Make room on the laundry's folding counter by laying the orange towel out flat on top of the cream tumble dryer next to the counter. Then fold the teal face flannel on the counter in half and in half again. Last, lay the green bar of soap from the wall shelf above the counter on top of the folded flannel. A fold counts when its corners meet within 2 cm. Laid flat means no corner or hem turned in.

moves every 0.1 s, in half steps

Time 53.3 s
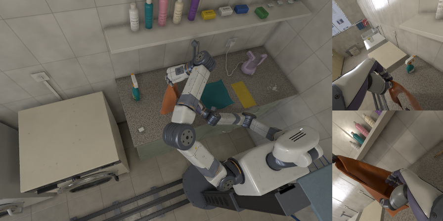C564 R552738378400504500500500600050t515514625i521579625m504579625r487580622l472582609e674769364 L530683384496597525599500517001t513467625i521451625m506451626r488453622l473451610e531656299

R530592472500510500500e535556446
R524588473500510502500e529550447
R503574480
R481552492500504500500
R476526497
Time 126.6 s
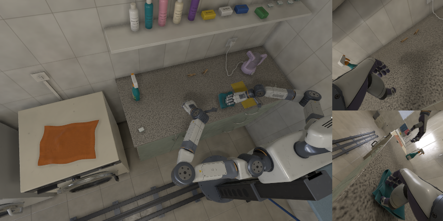C564 R661792411481596520407488466040t515520624i521574626m504574625r488575621l473577609e770734393 L570758375507599512534509406047t515485625i521422625m504422625r487422622l472420609e543707269

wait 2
Rt500499500
R500502500
R500504500
R500506500
hold
Ri501501499
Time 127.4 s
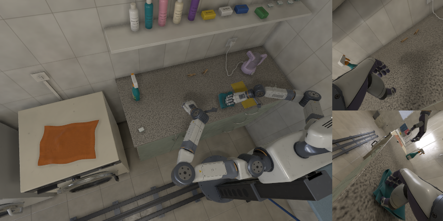C564 R661792411481596521407488466041t515519624i521575625m504574625r488575621l473577609e770734392 L570758375507599512534509406047t515485625i521422625m504422625r487422622l472420609e543707269

Rt500499501
Ri501501500
Rt500504500i500497500m500496500r500495500l500495500
R502502502t500506500
R506502503500500502500i500496500m500495500l500495500
R508504503499500504500t500505499i500496500m500495500r500495500l500495500
R508502503
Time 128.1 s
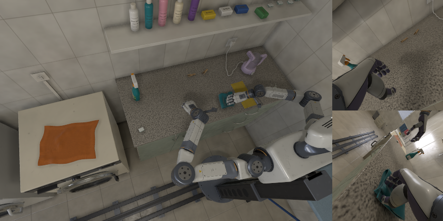C564 R662792411480596520407487467032t515524625i521572625m504570625r488570621l472572609e771735392 L570758375507599512534509406047t515485625i521422625m504422625r487422622l472420609e543707269

R508502503498500504500t500503500i500496500
R508502503497500506500i500496500
R506502503i500496500
Rt501510498i499494499m500496499r500496500l500496500
Rt503520494i499489497m500492498r500495500l500495500
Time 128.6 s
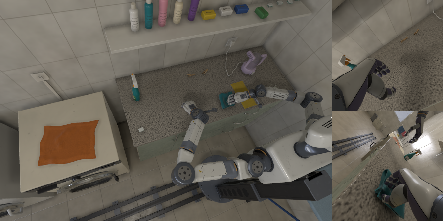C564 R663792412476595519407484467025t514528624i521569625m504567625r488566621l472568609e773735391 L570758375507599512534509406047t515485625i521422625m504422625r487422622l472420609e543707269

Rt502520493i499489497
Rt501511497i500494499m500495499r500497500l500497500
Rt500501500i500498500m500498500r500498500l500498500
Rt500498501i500499500r500498500l500498500
Rt500497501r500498500l500498500
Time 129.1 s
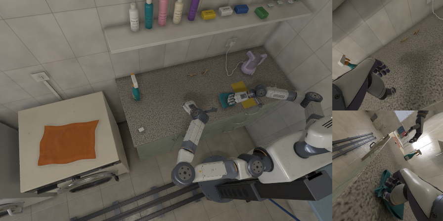C564 R663792412476595519407484467011t516537622i520564624m504562624r488561621l472563609e773735391 L570758375507599512534509406047t515485625i521422625m504422625r487422622l472420609e543707269

Rt499497501i501500500m500499500
Rt499496501
Ri500501500
Rt500496501i500501501
Rm500500501
Rt500497501
Rr500499500l500499500
hold
Rm500499500
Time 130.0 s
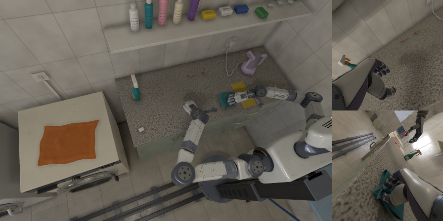C564 R663792412476595519407484467016t515532624i521564625m504562625r488559621l472561609e773735391 L570758375507599512534509406047t515485625i521422625m504422625r487422622l472420609e543707269

Rr500499500
R500502500501500496500
R498500500504498482500t500495501i500504500m500504500r499505501l500505501
R496498499510498471500t500489501i500509500m500511500r500509500l500511501
R498496500513500463500t500486501i500512500m500513500r500514500l500516500e458464531
R500494500514502466500t500487500i500511500m500513500l500511500
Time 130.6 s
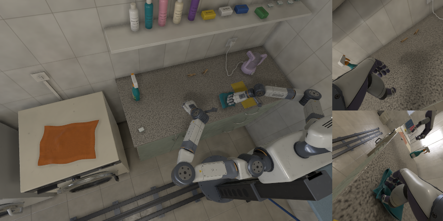C564 R663792412491597524406500466032t515523625i521571625m504570625r488567622l472570610e768732394 L570758375507599512534509406047t515485625i521422625m504422625r487422622l472420609e543706269

R502492502512500469500t500493500i500508500m500510500r500510500l501509499
R502494500510500473500i500506500m500508500r500506500
R504494502507500479500r500504500
R502496502506500487500r500502500l500501500
R502498502m501501500
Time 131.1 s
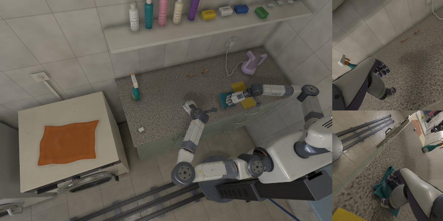C564 R665790413510594531408521467049t515516625i521580625m504581625r488577622l473579609e761727398 L570758375507599512534508406047t515485625i521422625m504422625r487422622l472420609e543706269

Ri501499501m501499500
Ri501498501m500498500
Rm500497500
Ri500497500
Ri500497500m500498500
R500488498
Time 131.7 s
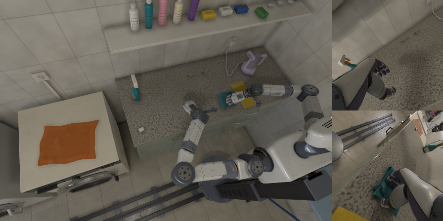C564 R665790413511594532408522467047t515516625i521578626m504578625r488577622l473579609e761726398 L570758375507599512534509406047t515485625i521422625m504422625r487422622l472420609e543706269

R501468496500502502500
R498458488503508510500i500498500
R497466479505516521500i500500499
R494480469507520527500
R494486467506520529500i500501500
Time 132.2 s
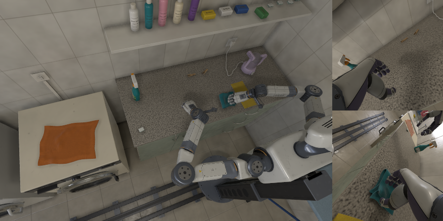C564 R664783409503594534404512475046t515516625i521576625m504577625r488577622l473579609e766726396 L570758375507599512534509406047t515485625i521422625m504422625r487422622l472420609e543706269

R494490469505518527500
R495492475503514523500
R496496485502508514500
hold
hold
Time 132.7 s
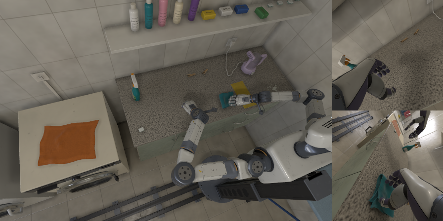C564 R662781404492593537401498485046t515516625i521577626m504577625r488577622l473579609e772730393 L570758375507599512534509406047t515485625i521422625m504422625r487422622l472420609e543706269

R500500500
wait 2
Rt500497501i499505501m500494498r500498499
Rt500488501i497515501m500482487r500484493l501494500
Rt500478500i495522500m501470469r501470476l505471489
Rt500476498i495520498m502475459r502467458l507459468
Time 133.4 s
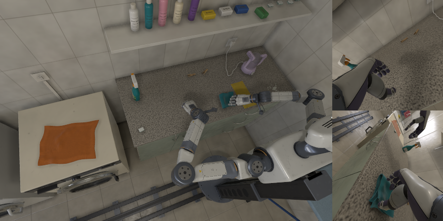C564 R662781404492593537401498485058t515501626i518595627m505552604r488554607l476561605e772730393 L570758375507599512534508406047t515485625i521422625m504422625r487422622l472420609e543706269

Rt500482497i496515497m502485467r503479457l504468455
Rm501495482l502487463
Rm500498493l500500480
Rm500499495r500499494l501500495
Rm500500496r500500495l500501497
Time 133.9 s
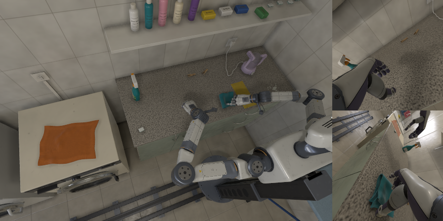C564 R662781404492593537401498485072t515488623i515606624m506543576r490540569l479538561e772730393 L570758375507599512534509406047t515485625i521422625m504422625r487422622l472420609e543706269

hold
hold
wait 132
R497516496502502502500t500515502i500489502e498504500
R493530491504502502500
R490540487505500505500t500508501
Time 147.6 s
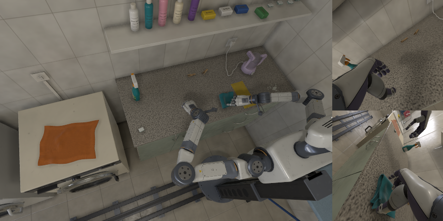C564 R662784403492592538401497486057t515498625i515597625m506544574r490540566l478539560e771731393 L570758375507599512534509406047t515485625i521422625m504422625r487422622l472420609e543706269

R489536489t500503499i500494500
R493524491504500502500t500501500i500497501
Rt501513501i501487501m500500498r500500498l501500499
Rt500506500i500495500m500500499r500500499l501500500
Rt501515500i501485500m500500498r500501498l500500498
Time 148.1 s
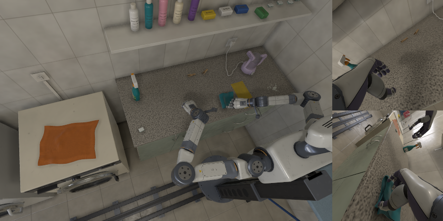C564 R660789402490591540401496485041t515508625i515585626m506544573r490540565l479539559e770735392 L570758375507599512534508406047t515485625i521422625m504422625r487422622l472420609e543706269

Rt500494499i500506499m500500501r500500501l500500501
hold
hold
hold
hold
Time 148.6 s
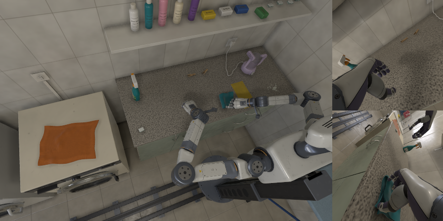C564 R660789402490591540401496485050t515502624i515591625m506544574r490540566l479539560e770735392 L570758375507599512534509406047t515485625i521422625m504422625r487422622l472420609e543706269

R506486503t500507500i500494500
R511472505t500513500i500488500
R515466508498498504500i500488500
R515474508493498505500t500511500i500488500
R515486512491496507500t500510500i500488500
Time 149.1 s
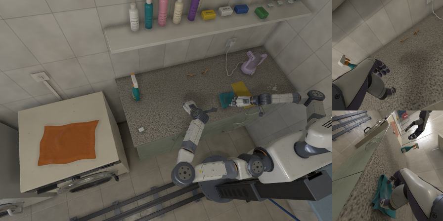C564 R663783403488592538401493485029t515516624i515576626m506544574r490540566l479539560e774731391 L570758375507599512534509406047t515485625i521422625m504422625r487422622l472420609e543706269

R514494514491496509500t500509500i500490500
R514500514491496509500t500508500i500495500
R512502514491496509500t500501499i500496499
R512502514491496509500t500511497i501485496m500500498r500501498l500500498
R512502514491496509500t500503499i500496499m500500501r499500500l500500499
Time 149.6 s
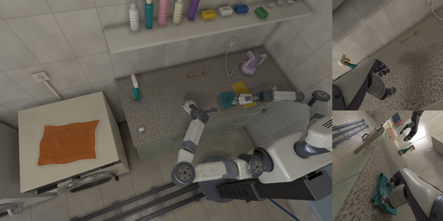C564 R666783406480593530403485482010t515528623i516561624m506543573r490540565l479539559e779728389 L570758375507599512534509406047t515485625i521422625m504422625r487422622l472420609e543706269

R512502514491496509500t500512498i501490498m500500498r500500498l500500498
R512502514491496511500t500496502i499508502m500500501r500500501l500500501
R513502512491496511500
R513502512491496509500
R513504512491496509500
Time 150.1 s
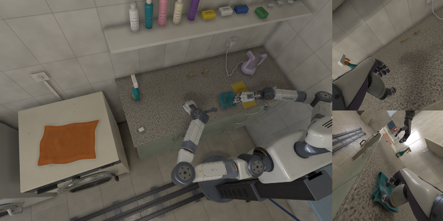C564 R669784409472593522405476480014t515526625i515567625m506544574r490540566l478539560e782727387 L570758375507599512534509406047t515485625i521422625m504422625r487422622l472420609e543706269

R512504514491496509500
R511514511493498507500e505506495
R507520507
R504518502498500502500
R500508500
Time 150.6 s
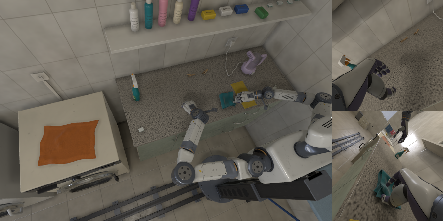C564 R670787411467593518406471480015t515525625i515567625m506544574r490540566l478539560e784728386 L570758375507599512534508406047t515485625i521422625m504422625r487422622l472420609e543706269

hold
hold
hold
R498510500500500498500
R498518498
R498520498500498498500
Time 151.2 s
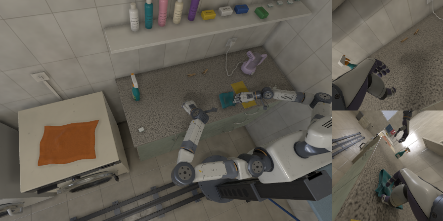C564 R670789410468593518406472480015t515525625i515567625m506544574r490540566l478539560e783729386 L570758375507599512534509406047t515485625i521422625m504422625r487422622l472420609e543706269

R500514498500496500500
R500510500500494500500
R500510498500494502500
R500508498500492502500
R502508500500492502500
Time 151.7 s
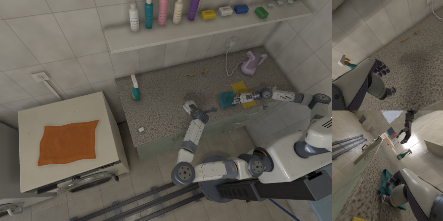C564 R670791410466593516408471475015t515525625i515567625m506544574r490540566l478539560e782732386 L570758375507599512534509406047t515485625i521422625m504422625r487422622l472420609e543706269

R502508500500492502500
R502508500500494502500
R500508498500494502500
R500508498500494500500
hold
